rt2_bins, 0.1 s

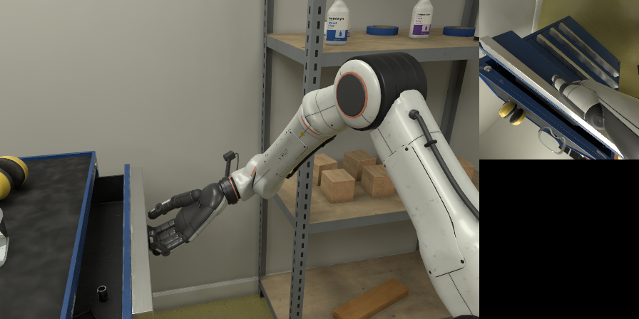R 764 -124 146, 66 68 31, 26 18 -95, 0, tips 92 135 113, 32 115 149, 7 120 158, -19 111 150, -45 97 129. Camera 148 454 606, 47 -78 -40, -86 -52 0

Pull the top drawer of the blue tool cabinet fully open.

0 127 126 128 128 128 128 255 128 128 128 128 128 128 128 128 128 128 128 128 128 128 128
